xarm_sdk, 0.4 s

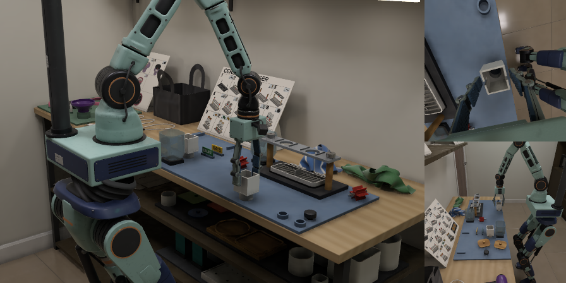R 347 -189 83, 0 0 -100, -100 -3 0, 70. Base. Camera -706 -1271 669, 62 73 -30, 76 -64 1
arm.set_servo_cartesian([347.5, -188.9, 83.5, 180.0, 0.0, -88.1])
arm.set_gripper_position(430)
base.move(0.0, 0.0, 0.0)

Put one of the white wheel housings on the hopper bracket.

arm.set_servo_cartesian([347.4, -189.0, 83.6, 180.0, 0.0, -88.1])
arm.set_gripper_position(244)
base.move(0.0, -0.1, 0.0)
